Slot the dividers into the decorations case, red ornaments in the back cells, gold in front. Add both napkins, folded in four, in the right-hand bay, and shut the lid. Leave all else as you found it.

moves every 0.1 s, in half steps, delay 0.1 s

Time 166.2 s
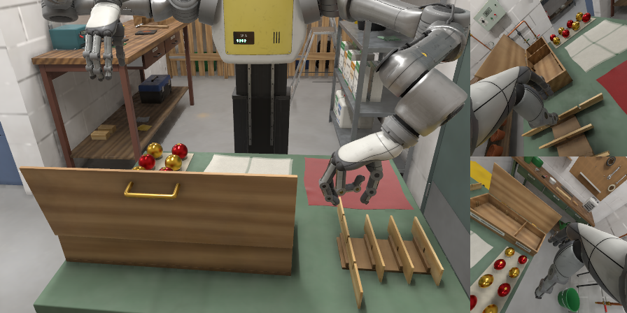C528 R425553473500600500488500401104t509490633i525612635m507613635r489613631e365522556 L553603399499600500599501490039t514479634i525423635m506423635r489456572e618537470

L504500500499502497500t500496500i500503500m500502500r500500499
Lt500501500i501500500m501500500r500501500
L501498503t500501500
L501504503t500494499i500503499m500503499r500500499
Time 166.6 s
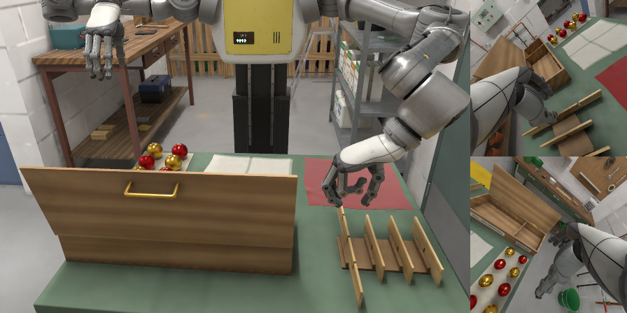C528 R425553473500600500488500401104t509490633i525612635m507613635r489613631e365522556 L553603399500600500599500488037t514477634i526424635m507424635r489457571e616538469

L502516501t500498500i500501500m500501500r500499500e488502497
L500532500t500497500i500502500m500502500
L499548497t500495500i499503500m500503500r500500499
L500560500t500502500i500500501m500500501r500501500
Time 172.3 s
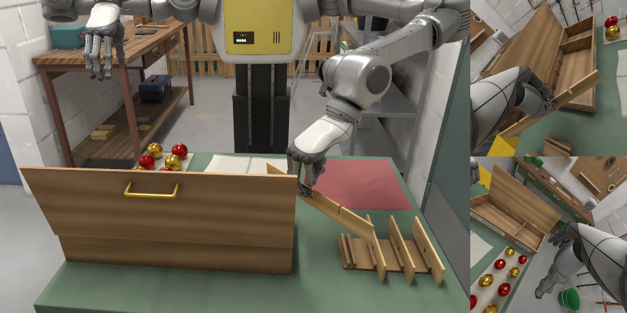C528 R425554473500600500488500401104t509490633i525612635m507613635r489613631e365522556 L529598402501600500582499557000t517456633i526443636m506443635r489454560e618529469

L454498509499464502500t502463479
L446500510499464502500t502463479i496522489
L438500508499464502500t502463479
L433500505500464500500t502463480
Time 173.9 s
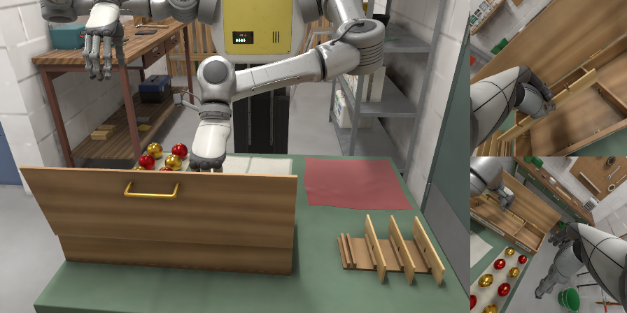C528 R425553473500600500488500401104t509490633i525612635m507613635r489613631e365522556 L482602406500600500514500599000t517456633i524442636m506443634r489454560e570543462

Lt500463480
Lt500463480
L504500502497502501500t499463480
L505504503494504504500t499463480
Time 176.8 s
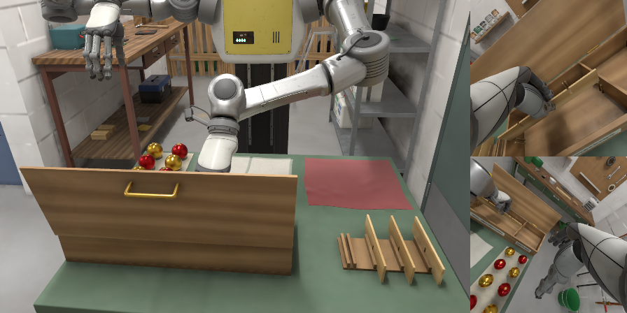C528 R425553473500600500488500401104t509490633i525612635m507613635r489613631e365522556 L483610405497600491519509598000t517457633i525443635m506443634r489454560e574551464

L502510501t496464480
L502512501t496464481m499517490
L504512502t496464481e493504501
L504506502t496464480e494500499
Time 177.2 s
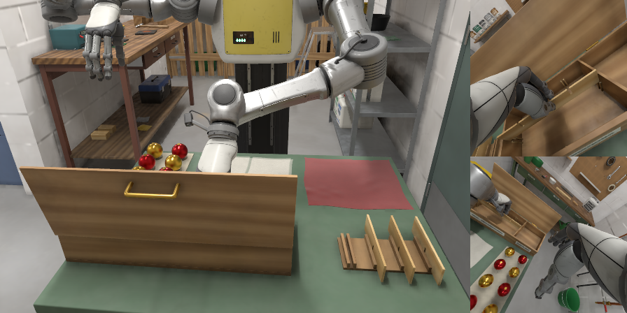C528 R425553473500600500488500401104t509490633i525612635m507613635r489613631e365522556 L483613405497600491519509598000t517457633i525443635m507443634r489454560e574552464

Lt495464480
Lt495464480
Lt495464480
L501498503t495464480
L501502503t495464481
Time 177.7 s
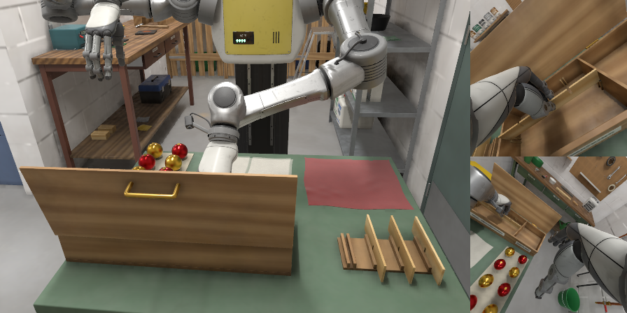C528 R425553473500600500488500401104t509490633i525612635m507613635r489613631e365522556 L483614405497600491518509598000t517457633i525443635m507443635r489454560e574552464

L503506504t495464481
L504510502t495464481
L504510502t495464481
L501510503t495464481
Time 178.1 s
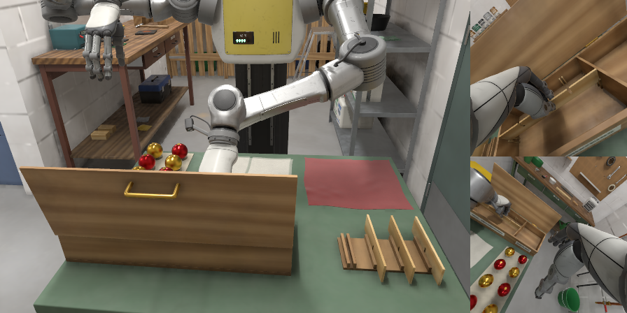C528 R425553473500600500488500401104t509490633i525612635m507613635r489613631e365522556 L483616405497600491518509598000t517457633i525443635m507443635r489454560e573553465

L501510503t495464481
L502510501t495464481
L504508502t495464481
L503508504t495464481
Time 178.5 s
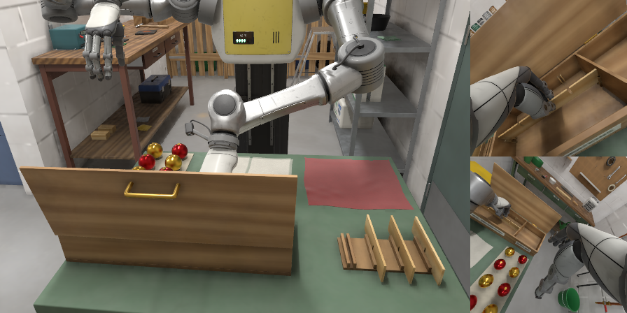C528 R425553473500600500488500401104t509490633i525612635m507613635r489613631e365522556 L483619405497600491518509598000t517457633i525443635m507443635r489454560e573555465

L501510503497498501500t494464481
L501510503t494464481
L501508503t494464481
L503508504t494464481
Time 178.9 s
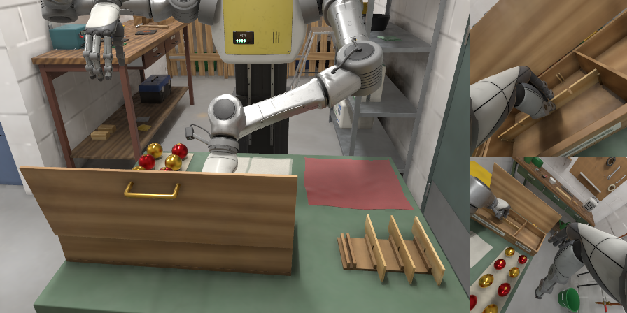C528 R425553473500600500488500401104t509490633i525612635m507613635r489613631e365522556 L483621405497599490518510598000t517457633i525443635m507443635r489454560e572557466

L504510502t494464481
L502510501t494464481
L502510501t494464481
Lt494464481
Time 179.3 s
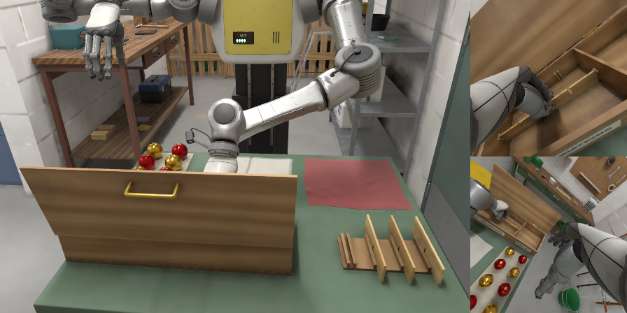C528 R425553473500600500488500401104t509490633i525612635m507613635r489613631e365522556 L483623405497599490518510598000t517457633i525443635m507443635r489454560e572558467

Lt494464481
L502498501t494465481
Lt494465481
Lt494464481
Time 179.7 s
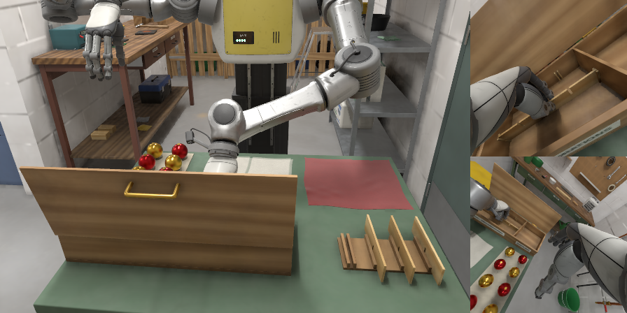C528 R425553473500600500488500401104t509490633i525612635m507613635r489613631e365522556 L483623405497599490518510598000t517457633i525443635m507443635r489454560e572558467

Lt494464481
Lt494464481
Lt494464481
L504498502t494464481
Lt494464481
L505498503t496478490i497513494m499510494
Lt499496499i500502499m500502499
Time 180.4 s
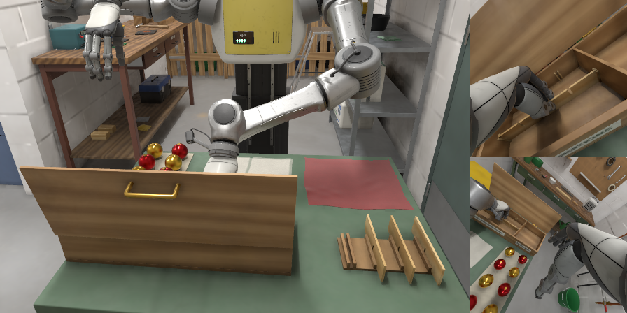C528 R425553473500600500488500401104t509490633i525612635m507613635r489613631e365522556 L483623405497599490518510598000t517457633i525443635m507443635r489454560e572558467

Lt500501500i500499500m500499500
hold
L502500501t500500499i500499500m500499500
Lt500500499
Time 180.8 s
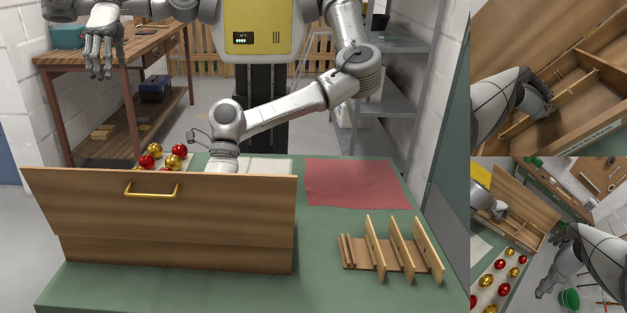C528 R425553473500600500488500401104t509490633i525612635m507613635r489613631e365522556 L483623405497599490518510598002t517459634i525441636m507441635r489454560e572558467

Lt500503500i500496500m500496500
Lt499508500i500491499m500491499r500502504
Lt498512501i500489500m499489500r500503507
Lt499508501i500492500r500503507
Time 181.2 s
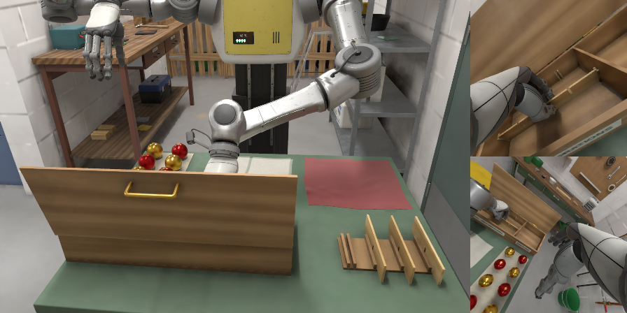C528 R425553473500600500488500401104t509490633i525612635m507613635r489613631e365522556 L483623405497599490518510598017t516466633i526433635m507433634r489456563e572558467

Lr500501506
Lr500500505
hold
hold
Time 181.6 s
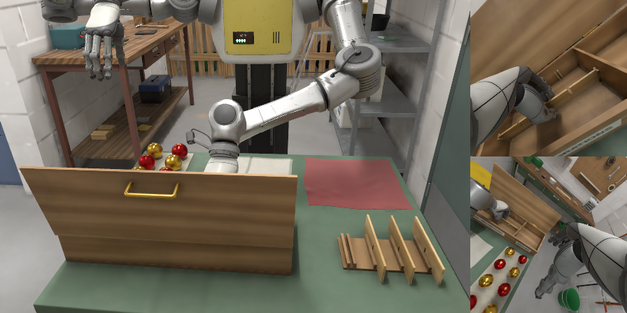C528 R425553473500600500488500401104t509490633i525612635m507613635r489613631e365522556 L483623405497599490518510598024t515470634i526429635m506429635r489457570e572558467

L502478501
L504456502t500501500i500499500m500499500
L505438503503504499500
L507434503505508498500i500499500m500498500
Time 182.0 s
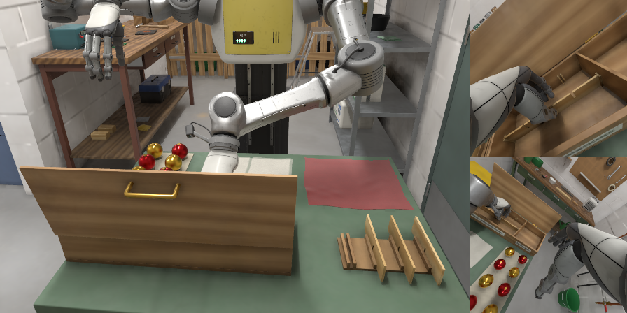C528 R425553473500600500488500401104t509490633i525612635m507613635r489613631e365522556 L483618405497599490518510598025t515470634i526429635m506429635r489457571e573556466

L515438501508516497500e521450484
L522454500511524496500t500501500i500499500e525452485
L534464499512528494500e536458491
L543474498509532495500e546462493
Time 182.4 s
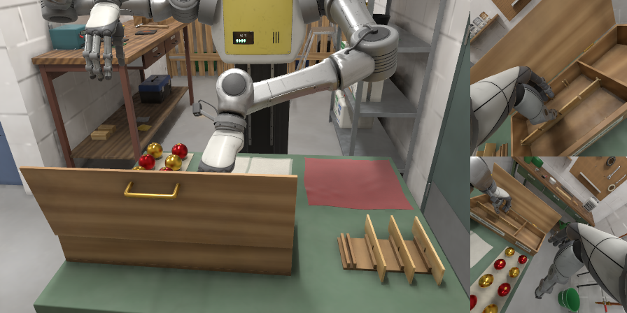C528 R425553473500600500488500401104t509490633i525612635m507613635r489613631e365522556 L487606405499600497533503594027t515471634i526428635m506427635r489457571e581545462

L555484497505534498500
L563492497503534499500
L569496495502534501500
L569500495502534501500
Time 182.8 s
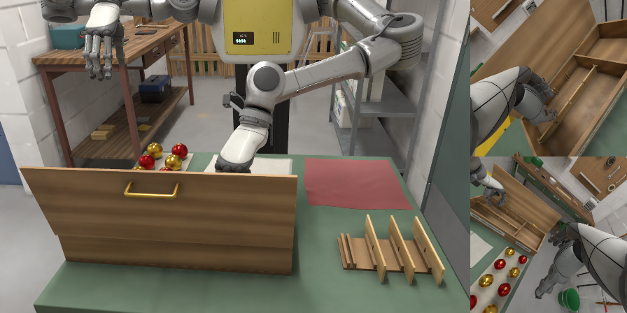C528 R425553473501600500488500401104t509490633i525612635m507613635r489613631e365522556 L497604405500600499553500585028t515471634i526427635m506427635r489457571e591541462

L569500495502534501500
L568500497500534500500
L569498495500534500500e545464508
L569498495502534501500
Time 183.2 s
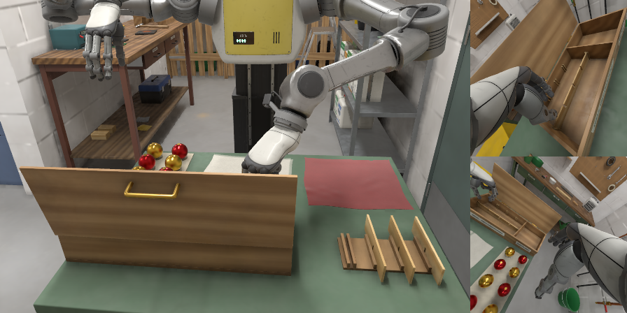C528 R425553473501600500488500401104t509490633i525612635m507613635r489613631e365522556 L513604403500600499575500567028t515471634i526427635m506427635r489457571e607535465

L567496495502534501500
L569498495500534500500
L570498494500534500500
L570498494501534498500
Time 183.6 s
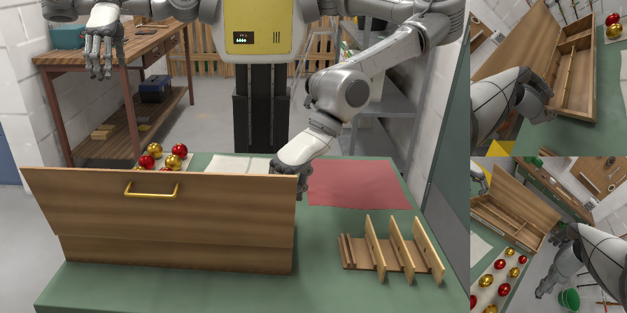C528 R425553473500600500488500401104t509490633i525612635m507613635r489613631e365522556 L527604401500600499589501546028t515471634i526427635m506427635r489457571e615529468

L568498497503534499500
L568500497503536499500
L566498496502536501500
L566498496502536501500
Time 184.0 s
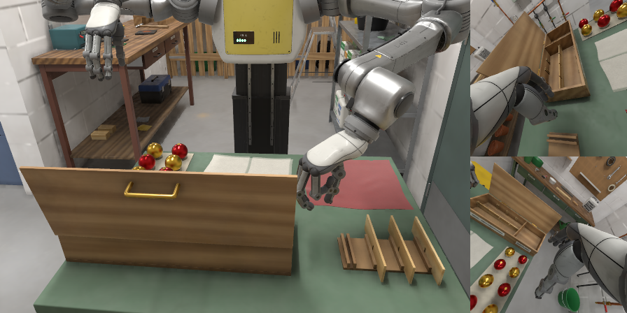C528 R425553473500600500488500401104t509490633i525612635m507613635r489613631e365522556 L541604400499600499598501522028t515471634i526427635m506427635r489457571e619531470

L568498497501534498500
L568500497501534498500
L566504496503532499500e483512494
L563512497503530499500t500499500i500501500m500501500
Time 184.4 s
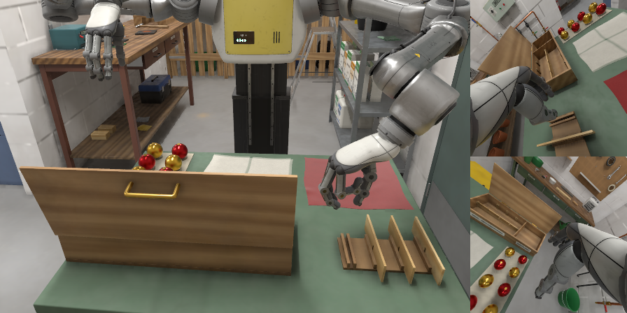C528 R425553473500600500488500401104t509490633i525612635m507613635r489613631e365522556 L554604399499600499600501498028t515471634i526427635m506427635r489457571e620534471

L557528496501522498500
L549546499502512496500
L538548500
L524536501501502498500
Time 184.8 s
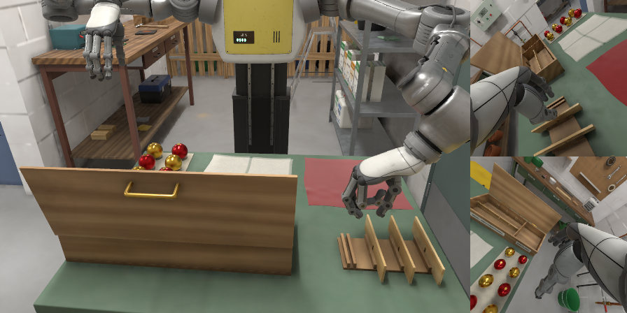C528 R425553473500600500488500401104t509490633i525612635m507613635r489613631e365522556 L565612398500600500599500487026t515471634i526428635m506428635r489457571e618539470

L513520502
hold
hold
hold
